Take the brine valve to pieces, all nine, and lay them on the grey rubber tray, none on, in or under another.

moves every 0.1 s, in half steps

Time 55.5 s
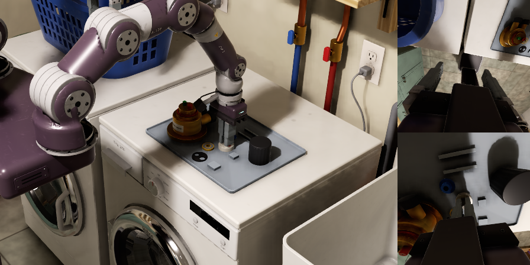C534 R523756616500600499566500425009e488646585 L439690664500600500565500424094e393599625

R498500499500500500513
hold
hold
hold
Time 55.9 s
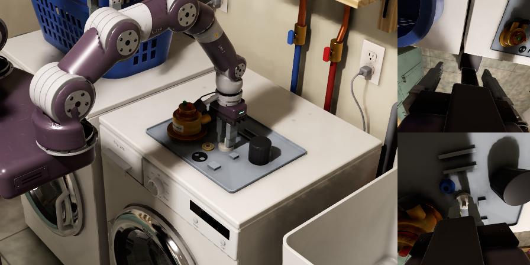C534 R523756616500600499566500425022e488646585 L439690664500600500565500424094e393599625

R499488497
R498472499
R498452499500512500500
R498432499500530500500
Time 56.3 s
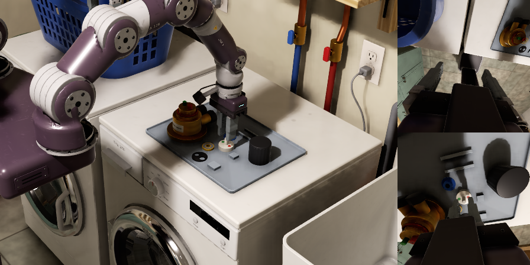C534 R523751616500600499563500422022e487642584 L439690664500600500565500424094e393599625

R496422500500548500500
R492424503500562500500
R482440510499568502506
R469460519499572502500
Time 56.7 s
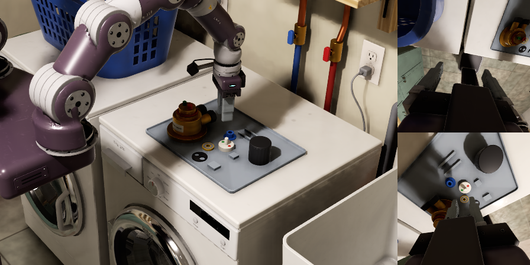C534 R521734618500600500519500402028e483632581 L439690664500600500565501424094e393599625

R460478526500572500500
R453488527500572500500
R449494529502570501500
R443500533502572501500
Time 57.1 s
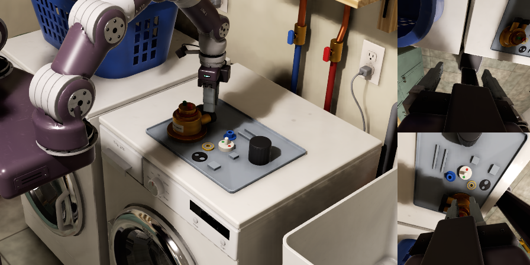C534 R512733623500600500472500404028e477628584 L439690664500600500565501424094e393599625

R442504535500570500500
R443506533500566500500
R452504528502554501500
R465502519502538501500
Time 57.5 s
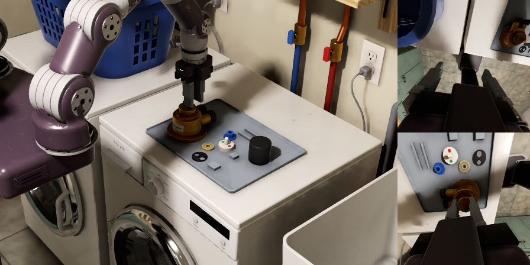C534 R500734631500600500429500430028e471628588 L439690664500600500565500424094e393599625

R480500511502522501500
R492498503
R498498499500502500500
hold
hold
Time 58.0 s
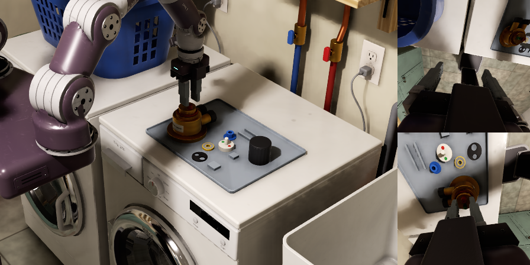C534 R498734632500600500424500435028e470629589 L439690664500600500565500424094e393599625

hold
R499508497
R497516497500502500500
R499518497
R498512499500502500500
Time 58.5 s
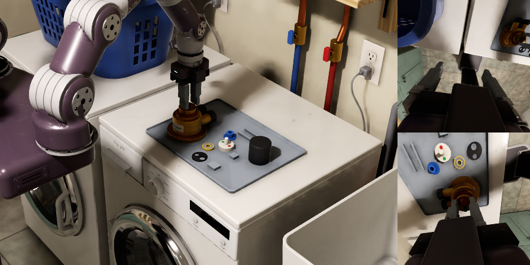C534 R498737632500600500424500435028e470630590 L439690664500600500565500424094e393599625

R498506499
R499502497
R499500497
hold
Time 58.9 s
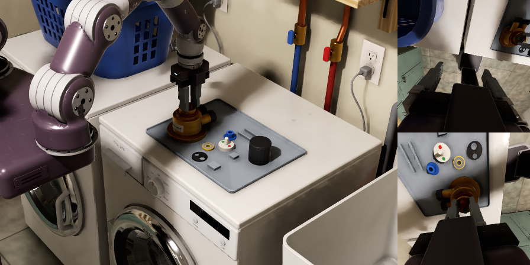C534 R498738632500600500423500436028e470631591 L439690664500600500565500424094e393599625

R499498497500500500482
hold
hold
R499498497500500500496
R499498497500500500496
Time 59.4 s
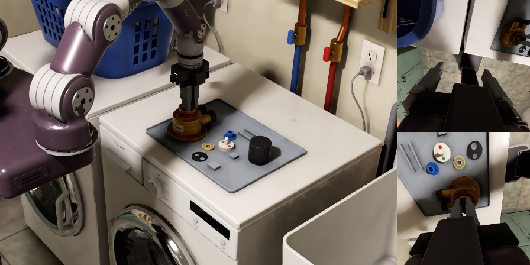C534 R498738632500600500423500436013e470631591 L439690664500600500565500424094e393599625

R499490497500500500504
R499482497
R498470499
R498462499
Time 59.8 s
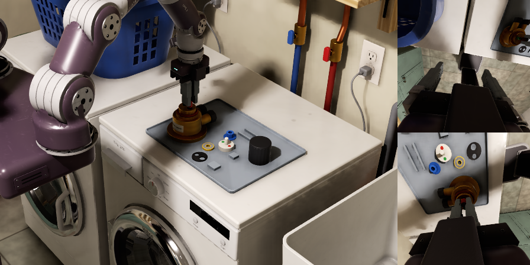C534 R498735632500600500423500436013e470629590 L439690664500600500565500424094e393599625

R499474497
R499488497
hold
hold
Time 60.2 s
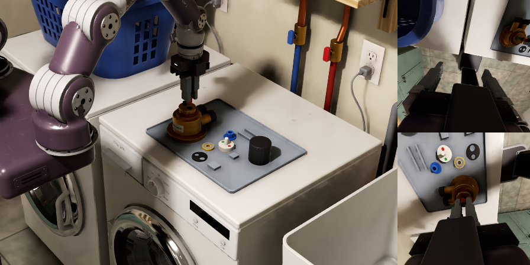C534 R498731631500600500423500436013e469627589 L439690664500600500565500424094e393599625

R518500490
R540498479
R570496466
R589496459
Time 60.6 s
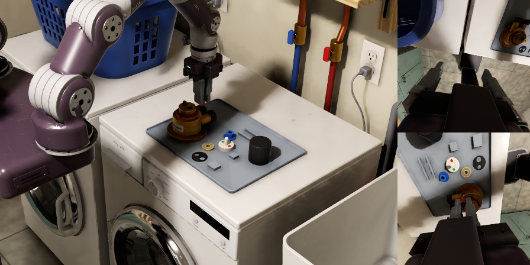C534 R509731627499600500423500436013e474628586 L439690664500600500565500424094e393599625

R598498455500498500500
R597504456
R592524458
R579546462
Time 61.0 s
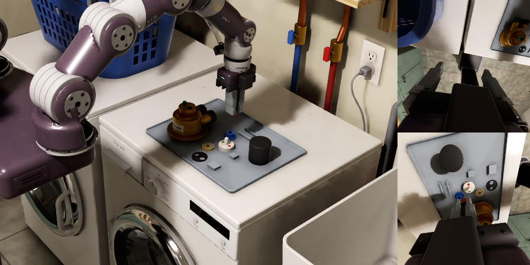C534 R530735618499600500424499435013e486635582 L439690664500600500565500424094e393599625

R559570472
R537584482501498498500
R516580490
R503566497
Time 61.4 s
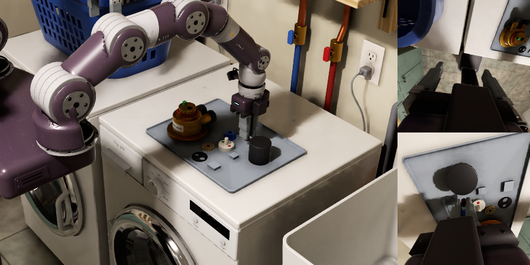C534 R537751614499600500425499434013e494648581 L440690664500600500565501424094e393599625

R496548498
R496530498
R496512498
hold
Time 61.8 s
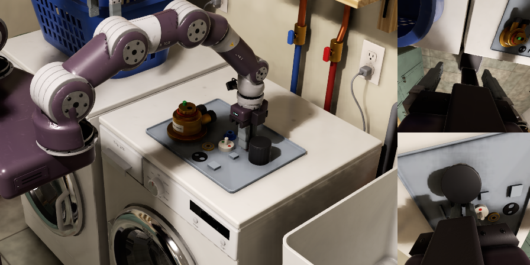C534 R537757614499600500425500434013e495654582 L439690664500600500565500424094e393599625

hold
hold
R498498499500500500514
R498498499500500500512
hold
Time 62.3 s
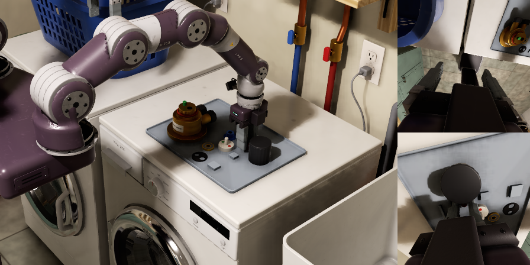C534 R537757614499600500425500434025e495654582 L439690664500600500565501424094e393599625

hold
R498496499
R498482499
R498462499
R498436499
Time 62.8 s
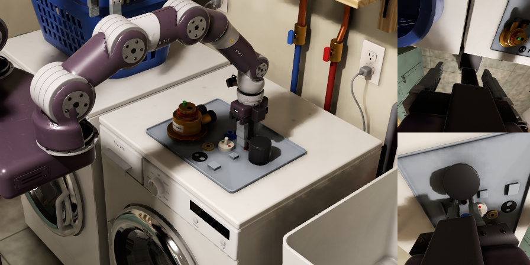C534 R537753614499600500425500434025e494651582 L440690664500600500565501424094e393599625

R496414500
R481410509
R460418519500502500504
R437446531
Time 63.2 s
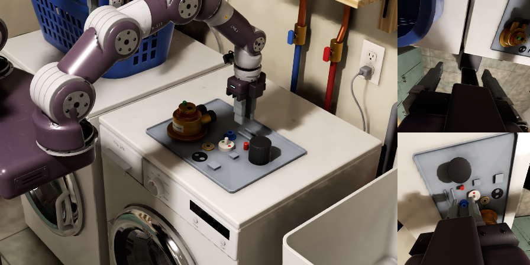C534 R533736616500600501424501435029e488637580 L439690664500600500565501424094e393599625

R418474539499500502497
R409492544499500502500
R409500544
R412504543500502500500
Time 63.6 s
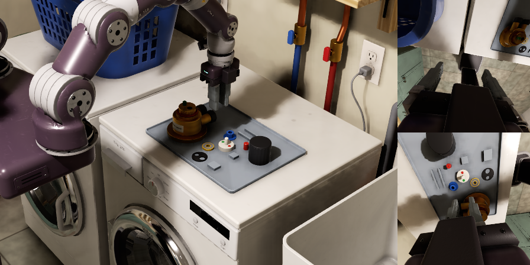C534 R515732626500600500424500435026e478631585 L439690664500600500565501424094e393599625

R410506542
R420504536
R434502529
R455502521
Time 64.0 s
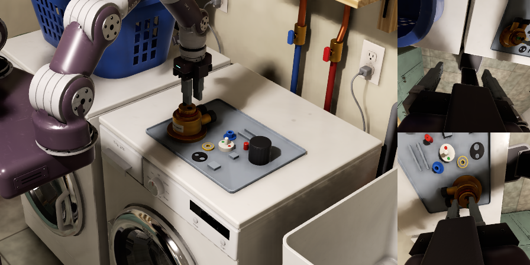C534 R498734634501600500423501436026e469630590 L439690664500600500565500424094e393599625

R470502513
R485500504
hold
hold
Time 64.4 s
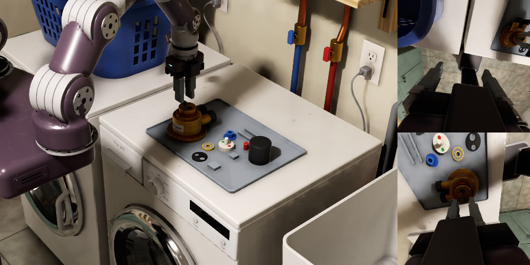C534 R495734636500600500423500436026e467630591 L439690664500600500565500424094e393599625

R498508499
R498516499
R498518499
R498512499
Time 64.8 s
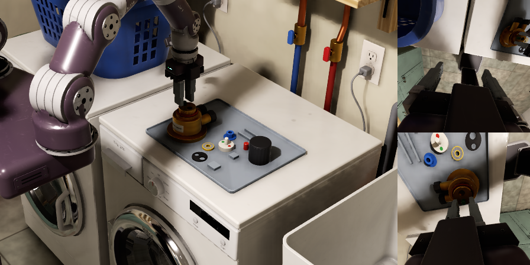C534 R494737636500600500423500436026e468631592 L439690664500600500565500424094e393599625

R498506499
R498502499
hold
hold
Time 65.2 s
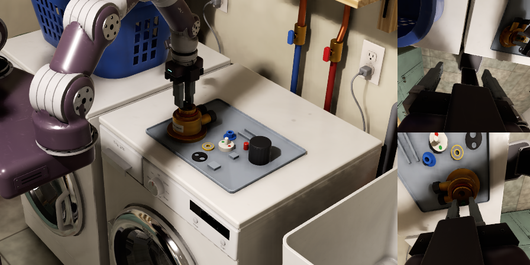C534 R494738636500600500423500436026e468632593 L439690664500600500565500424094e393599625

R499498497500500500482
hold
hold
hold
R499496497
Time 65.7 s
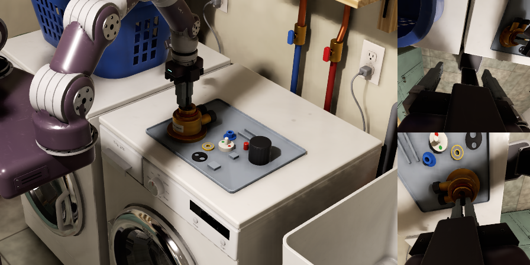C534 R494738636500600500423500436010e468632593 L439690664500600500565500424094e393599625

R499490497500500500497
R499482497
R498474499
R498470499
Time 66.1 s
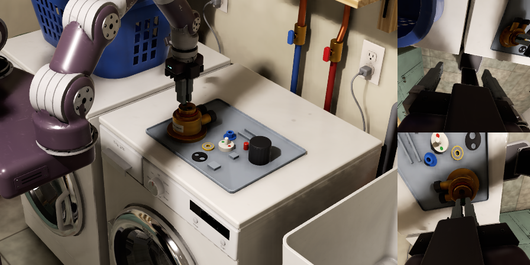C534 R494736636500600500423500436010e467630592 L439690664500600500565500424094e393599625

R499478497
hold
hold
R500498500
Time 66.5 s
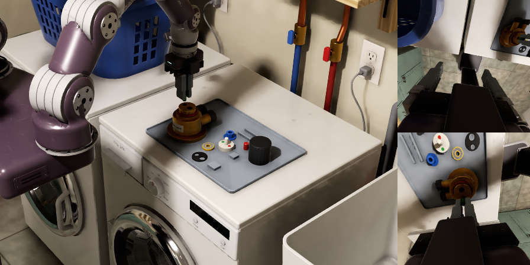C534 R494732636500600500423500436010e467629591 L439690664500600500565500424094e393599625

R503498499
R518498490
R539498483
R567496474
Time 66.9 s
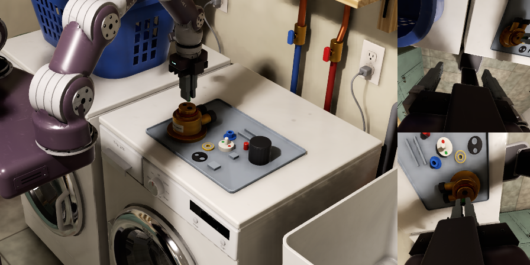C534 R497732635500600500424500436010e469629590 L439690664500600500565500424094e393599625

R590496467
R600496464
R598504464
R593522466501498498500
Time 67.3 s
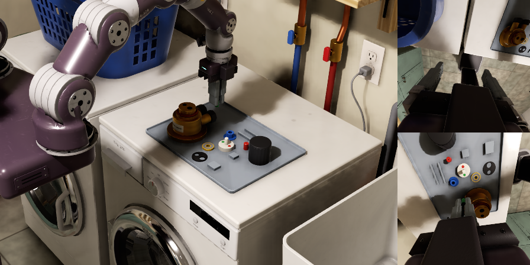C534 R519732628499600500423500436010e480634586 L439690664500600500565500424094e393599625

R584544470
R563566478
R540582485499498497500
R519580491
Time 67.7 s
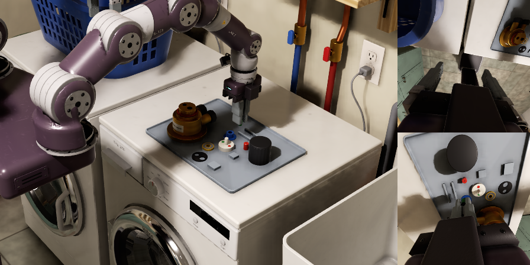C534 R532743623499600500424499435010e490648586 L440690664500600500565500424094e393599625

R506564496
R498544499
R498528499
R498512499
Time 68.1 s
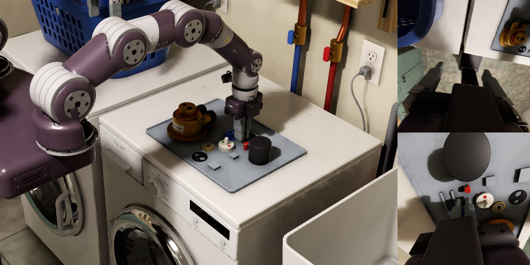C534 R534757623500600500425500434010e492656587 L439690664500600500565500424094e393599625

hold
hold
R498500499500500500513
hold
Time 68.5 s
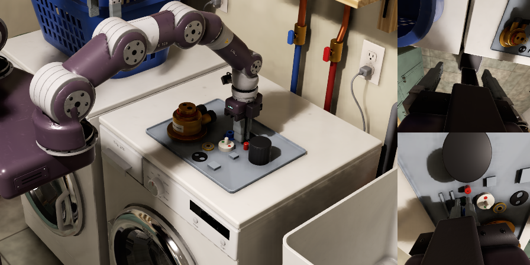C534 R534757623500600500425500434012e492657587 L439690664500600500565500424094e393599625

R498498499
hold
R499488497
R499472497
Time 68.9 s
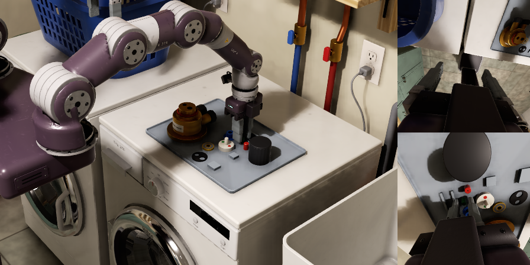C534 R534756622500600500425500434023e492656587 L439690664500600500565500424094e393599625

R499446497
R498420499
R483410503
R454424510
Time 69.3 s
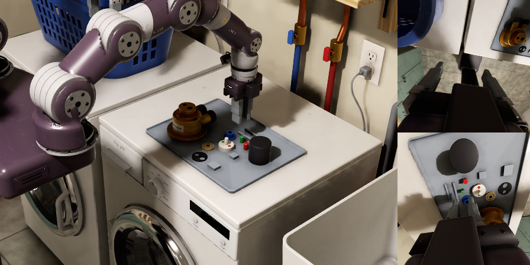C534 R533742623500600500425500434023e489645585 L440690664500600500565501424094e393599625

R428448518499502502540
R410472525499502502540
R402492527499502502528
R403500528
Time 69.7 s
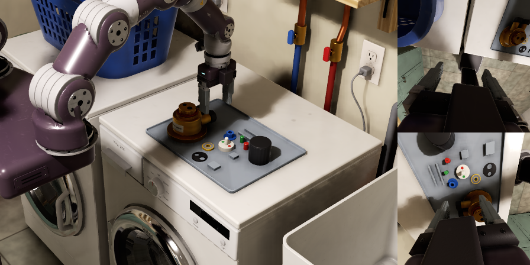C534 R513735628500600500424500435071e479634587 L439690664500600500565501424094e393599625

R409504526
R419506522
R438504516
R460502510
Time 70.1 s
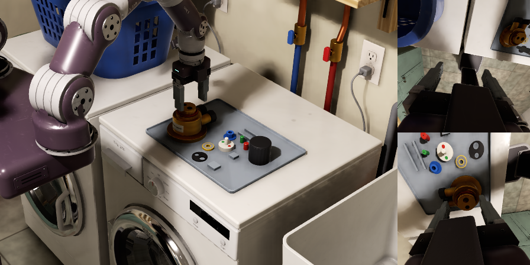C534 R498736633500600500424500435071e470631590 L439690664500600500565500424094e393599625

R478502505
hold
R496500498
hold
hold
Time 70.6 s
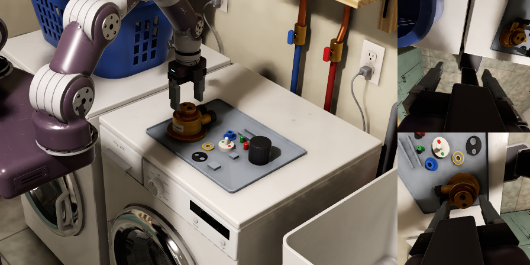C534 R496737634500600500424500435071e469631591 L439690664500600500565500424094e393599625

R499510497
R500524500e508512512 Le502502501
R500524500
R499518497
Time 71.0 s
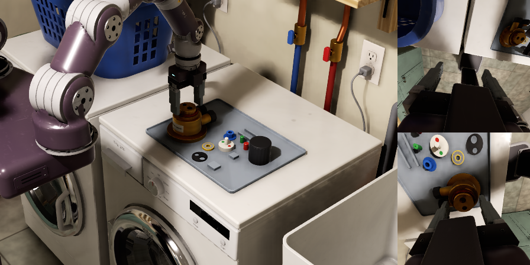C534 R496741634499600500424499435071e470633593 L439690664500600500565500424094e393599625

R499508497
R499502497
hold
hold
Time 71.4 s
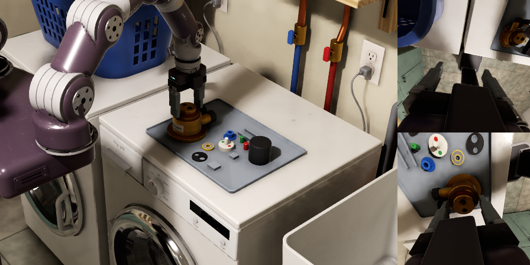C534 R496742634499600500424500435071e470634593 L439690664500600500565500424094e393599625

R498498499500502500481
hold
R499498497
hold
R499498497501500498495
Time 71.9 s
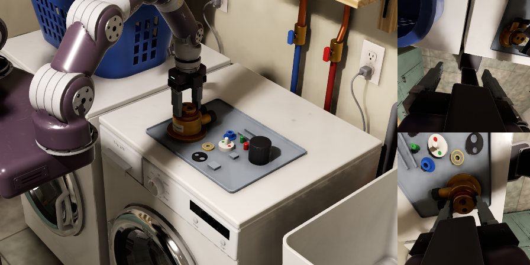C534 R496742634499600500423499436056e470634593 L439690664500600500565500424094e393599625

hold
hold
R500494500
R498492499
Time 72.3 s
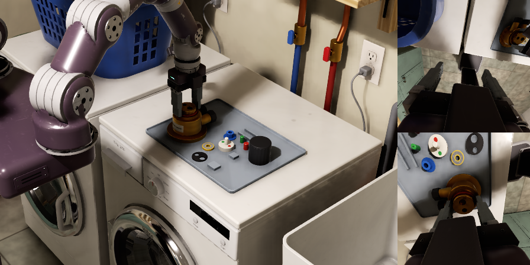C534 R496742634500600500423500436056e470634593 L439690664500600500565500424094e393599625

R499488497
R499482497
R499476497
R497472497
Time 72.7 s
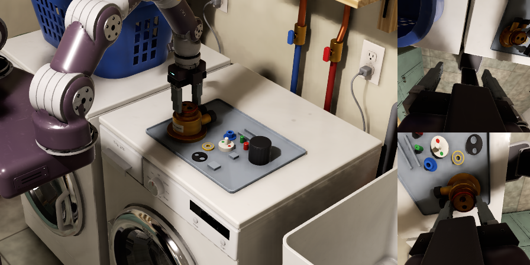C534 R496739634500600500423500436056e469631592 L439690664500600500565500424094e393599625

R498460499
R500454500
R499468497
R499488497
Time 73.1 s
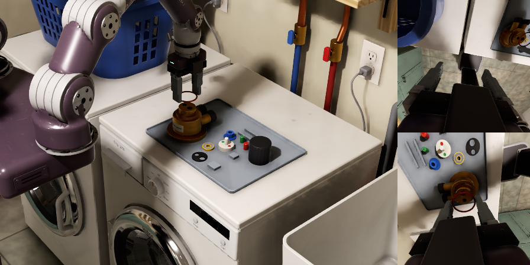C534 R496731634500600500423501436056e468627590 L439690664500600500565500424094e393599625

hold
hold
hold
hold
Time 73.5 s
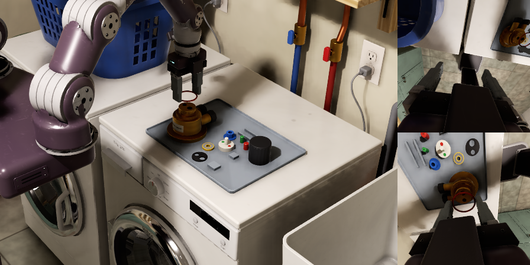C534 R496731634500600500423500436056e468627590 L439690664500600500565500424094e393599625

R510498483
R522498466
R538496445
R549496426499498502500
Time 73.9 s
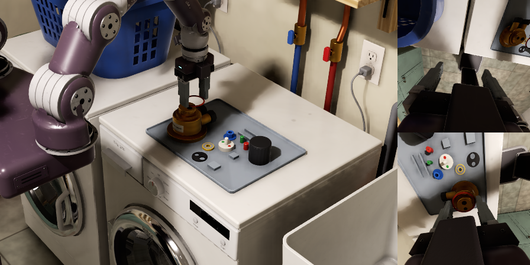C534 R502731625500600501423500436056e471625586 L439690664500600500565500424094e393599625

R555496418
R558498417
R559498415
R556500416
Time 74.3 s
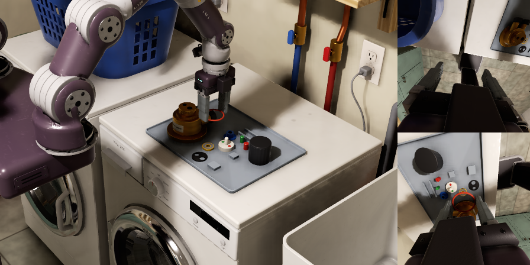C534 R514730610499600501424500435056e478623576 L439690664500600500565500424094e393599625

R555510419
R553524423499498497500
R545548435
R535570448
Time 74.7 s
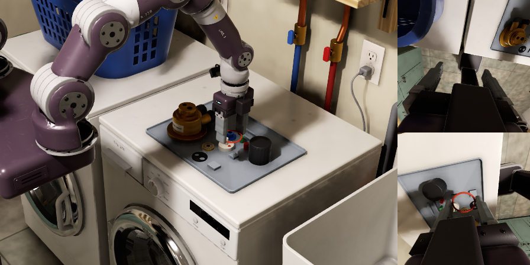C534 R526738593499600501424500435056e486626569 L439690664500600500565500424094e393599625

R521580468
R509580484
R500570496
R496558498
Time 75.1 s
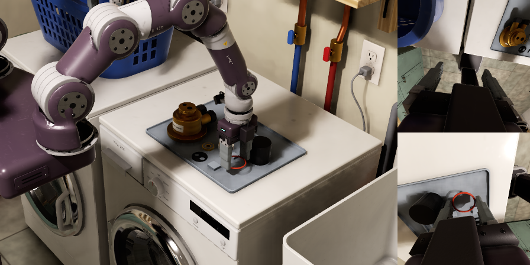C534 R528755589499600500424500435056e493637570 L440690664500600500565500424094e393599625

R497540501
R496524498500498500500
R498510499
R498502499
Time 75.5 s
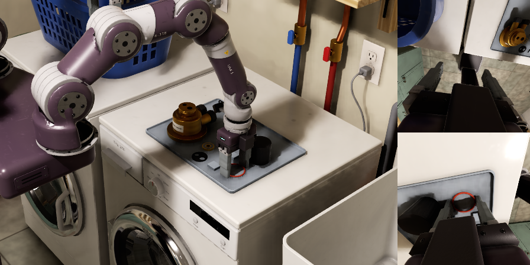C534 R528759589500600500425500434056e495642571 L440690664500600500565501424094e393599625

hold
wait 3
R498498499500500500514
R498498499500500500510
hold
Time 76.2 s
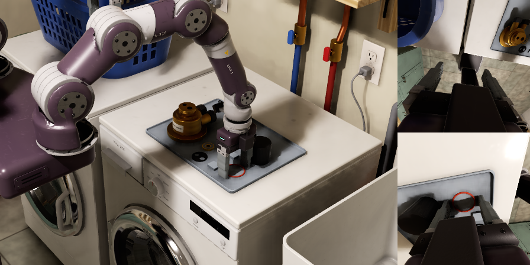C534 R528759589499600500425500434068e495642571 L439690664500600500565501424094e393599625

hold
R497486501
R497466501
R497440501
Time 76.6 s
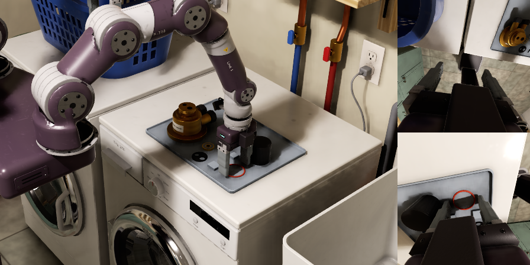C534 R528756590500600500425500434066e494640571 L440690664500600500565501424094e393599625

R497412501
R495396496
R492394483
R484402464500500500528
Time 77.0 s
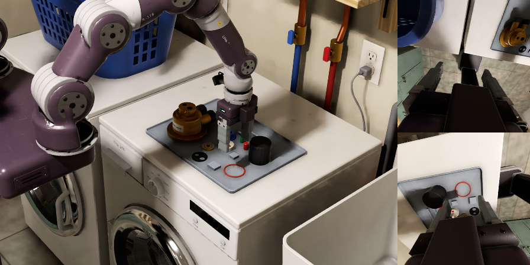C534 R527736588500600500425500434066e487625566 L439690664500600500565501424094e393599625

R471414443
R463428426
R458438415
R457448416
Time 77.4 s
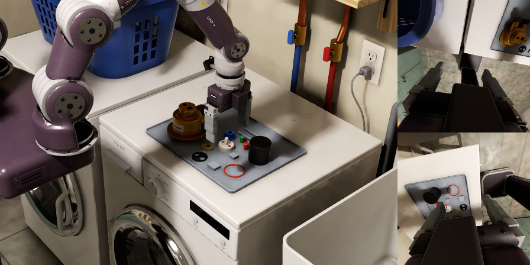C534 R521721576501600501425501434094e476611555 L439690664500600500565500424094e393599625

R462456425
R471466443
R481476460
R488486477
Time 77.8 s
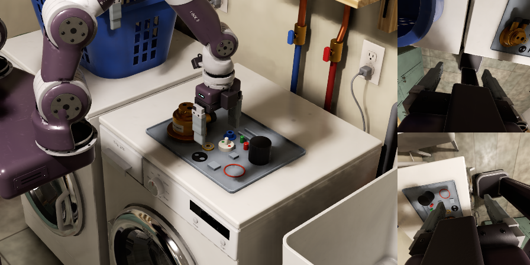C534 R514713562501600501425501434094e468604547 L439690664500600500565500424094e393599625

hold
hold
hold
R496498498
